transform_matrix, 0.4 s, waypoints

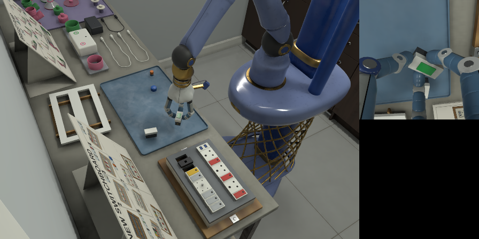R 464 4 80, 0 0 -100, 65 76 0, 21, tips 0 -17 146, 17 9 146, -17 9 146. Base. Camera 891 678 927, -36 -57 -74, -87 49 5
matrix: -0.762 0.648 0.005 0.464 0.648 0.762 -0.001 0.004 -0.004 0.002 -1.000 0.080; gripper: 0.021; thumb: 0.000 -0.017 0.146; index: 0.017 0.009 0.146; middle: -0.017 0.009 0.146
base: 0.000 0.000 0.000

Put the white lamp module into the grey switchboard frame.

matrix: -0.612 0.791 0.003 0.481 0.791 0.612 0.001 0.054 -0.001 0.003 -1.000 0.113; gripper: 0.007; thumb: 0.000 -0.011 0.143; index: 0.008 0.005 0.142; middle: -0.008 0.004 0.142
